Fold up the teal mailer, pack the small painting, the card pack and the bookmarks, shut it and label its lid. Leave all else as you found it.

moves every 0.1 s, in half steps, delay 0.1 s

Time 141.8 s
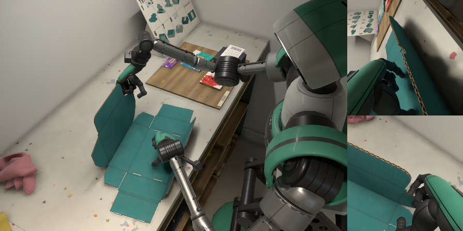C544 R468695468526589462411537526031t516515608i516577608m507544575r490540566l479539559e555677490 L494724427459590515472503404045t509493623i515410624m506456574r490460566l479461560e539698325

R516506513499482530500t498485513i500515514
R516504513500482531500t500483507i503508505m499499499
R515504514499480530500t502486501i503503500
R512508514498478525500t501492499i502501500 Li503494500
R502514517497474515500t500495499
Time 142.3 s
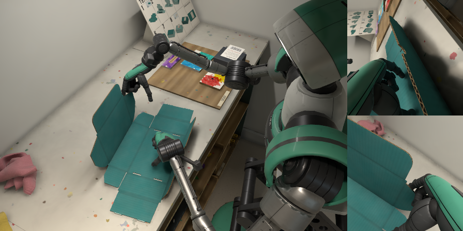C544 R471696471505594466401509508065t516491624i517598626m506543574r490540566l479539559e569687497 L494724427459590515472503404045t509493623i515410624m506456574r490460566l479461560e539698325

R493520519495468507500
R490524522493464504500i500498500 Li503495500
R491526521494464502500i499498500
R490526519494466502500
R489526518496464501500 Lt503497500
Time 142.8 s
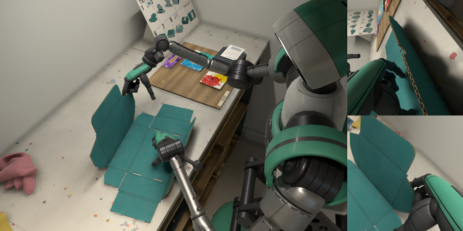C544 R471700475509593464403501477069t515488623i516601625m506543574r490540566l479539559e567684497 L494724427459590515472503404045t509493623i515410624m506456574r490460566l479461560e539698325

R487530516497464500500i499496501 Li503495501
R486534512500464500500m501501501
R488544508502464499500i500494501
R491556502502464496500i501493502
R500574494503470492500i502493502
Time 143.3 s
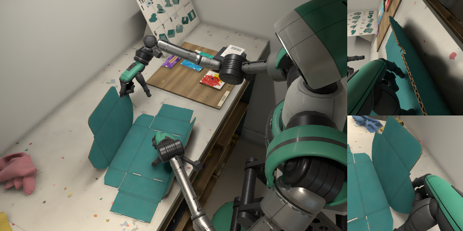C544 R467703479515593467415496447070t515488623i514601624m506543573r490540566l479539559e557675494 L494724427459590515472503404044t509493623i515410624m506456574r490460566l479461560e539698325

R512594487504476489500i502492503
R494506502499500498500t500502501i503487504 L494504502499500498500
R496504501502504496500t500506502i504482505m500500502 Li504495500
R494506500503498497500
Ri501494501m499500501 Li500501500
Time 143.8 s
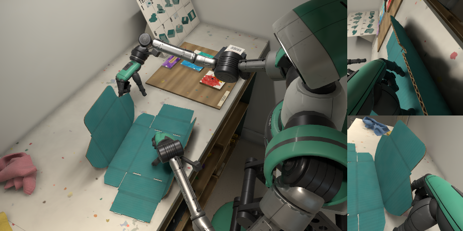C544 R464705480513594468419491442061t515491624i516590628m507544574r490540566l479539559e555675494 L493723427459590516472504404046t510492623i518406625m506456574r490460566l479461560e539698324

Ri501500500 Lt502497501i500503500
Ri501504500 Li500504500
Ri500507499 Li499504500
Ri499508498 Lt502498500i499504499
Ri499508498 Li498504499
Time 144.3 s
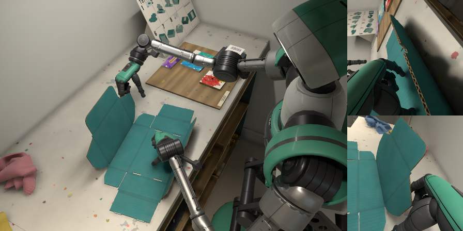C544 R464705480515594468420493441059t515494625i517592628m506544575r490540566l479539559e555674493 L493723427459590515472503404044t510491624i517409624m506456574r490460566l479461560e539698325

Ri499507498
R502500499i499508498 L500504500t502499500i499500500
R502498499 L500502500502500499500i500499501
Ri500503499m501500500e500512506 Le497512500
Re498524510 Le490522501
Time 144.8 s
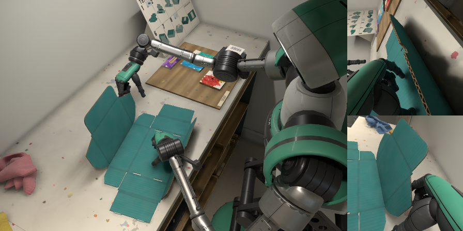C544 R464704480515594468420493441063t515494625i515600626m506544575r490540566l479539559e555674494 L493723427459590515472503404043t511491623i515411624m506456574r490460566l479461560e539698325

Re496536511 Lt501500500e484532503
Rm500499500e495538512 Le481534503
Re492540512 Le480536504
Re492538512 Le480538504
Re491536511 Le481536506
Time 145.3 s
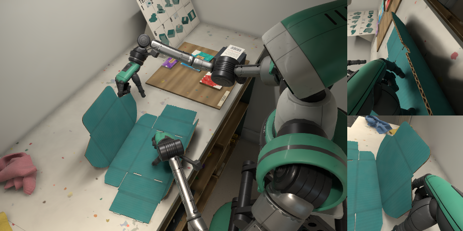C544 R464705480515594469420493441063t515494625i515600625m507543574r490540566l479539559e553685497 L493724427459590515472503404043t510492623i515411624m506456574r490460566l479461560e534708325

R500500500e492530509 L497504500e484530506
R500502500e492524507 Le488524505
Re495516504 L497506500
Rm499500501
hold
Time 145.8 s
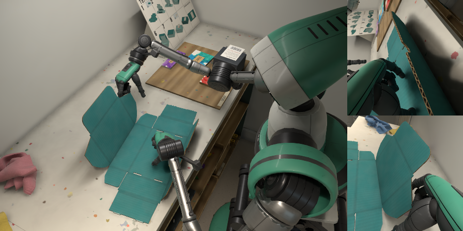C544 R464705480515594469420493441063t515494625i515600625m507543574r490540566l479539559e552690499 L493724427459590515472503404043t510491623i515411624m506456574r490460566l479461560e531713327

Ri499500500
Rm500501500
Lt501500501
R500504500499498498500
R500502503500492497500i501499500 L498512501500500503500
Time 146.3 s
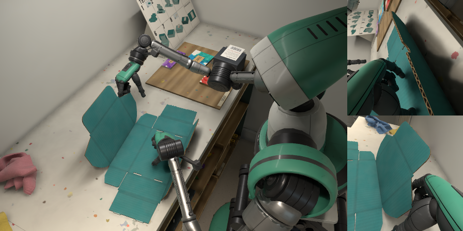C544 R465705480516593468420493440063t515494625i514600625m506544574r490540566l479539559e551690499 L493723427459590515472503404043t510491623i515411624m506456574r490460566l479461560e531713327

R500502506500486494500 L498518501501500507500
R498500507500484494500 L497524500501502510500t501500500
R499502508499482493500 L496528501499502508500
R502506509498476491500 L494528500500500503500i501499500
R505514503498474489500 Lt502499500
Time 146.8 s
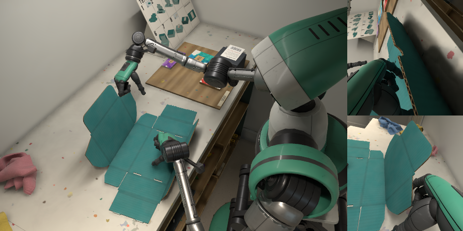C544 R466704482525592471429497430063t515494625i515600625m506544574r490540566l479539559e547684497 L494724428451586517471502404044t509494623i513412624m506456574r490460566l479461560e533714325

R509522498499478490500 L492526499
R510532494499482493500 Li503498501
R509538489
R507542486 Lt504498501
R507542489 Li504497501
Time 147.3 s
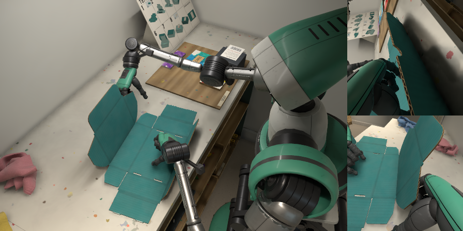C544 R469711480535590474441500420063t515494625i515600625m506544574r490540566l479539559e542680493 L494724428451585518471503404044t508494623i513412624m506456574r490460566l479461560e534714325

R506540492
R505536493 Lt504498501
R505536493 Lt504498501
R505532493 Li504496501
R505530493
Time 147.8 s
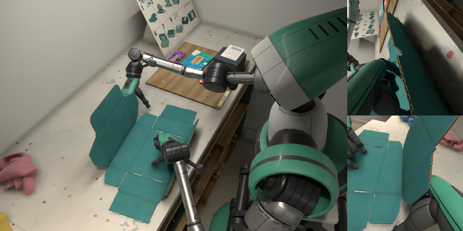C544 R472722477535590474440500420063t515494625i515599625m506544574r490540566l479539559e546688493 L494724428451585518471503404044t509493623i514412624m506456574r490460566l479461560e534714325

R503518497 Lt505499501
R498508501 L493528501495500497500i504496500
hold
hold
R502504499 L493532501t504499500i505496500
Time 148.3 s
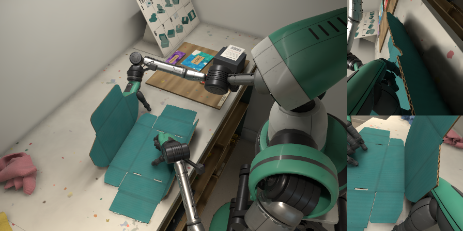C544 R472724477535590474440500420063t515494625i515599625m506544574r490540566l479539559e547690493 L494724428450585517471503404044t509493623i515412624m506456574r490460566l479461560e533714325

R506502498 L491536502
R506494498 Li505495501
R506486498
R507478496
R510470497
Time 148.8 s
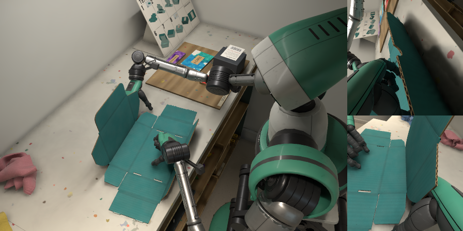C544 R474721476535590474440500420064t515494625i513601625m506544574r490540566l479539559e549691494 L494724428450585518471504404045t509494623i515412624m506456574r490460566l479461560e534714325

R518466493i504499501 Li505494501
R526466491 Lt504497501i505493501
R532470488i505497502
R536476487i506496502e527512522
R523490490e518504518 Li505492500
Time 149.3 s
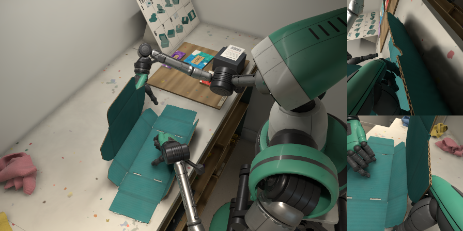C544 R482711473534591474439500421064t515494625i513602625m506544574r490540566l479539559e555695499 L494724428451585519471504404044t509494623i515412624m506456574r490460566l479461560e534714324

R509502495i506495502 Lt504497501
R502506499 Lt504497501i505492500
Ri504495502 Lt504497501i505492500
hold
Li505492500
